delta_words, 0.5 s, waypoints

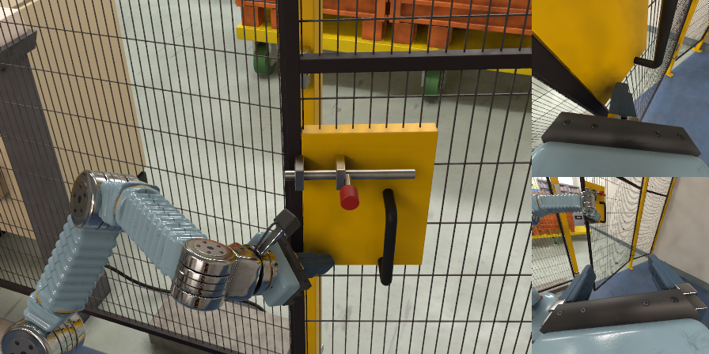R -391 646 232, 87 7 49, 49 -27 -83, 94. L 52 665 705, 71 46 53, 40 36 -84, 0. Camera 1621, -3 58 81, 100 5 0

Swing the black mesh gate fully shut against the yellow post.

R right 0 tipaway 0 L right 9 away 92 tipnear 3 tipright 2 open 1
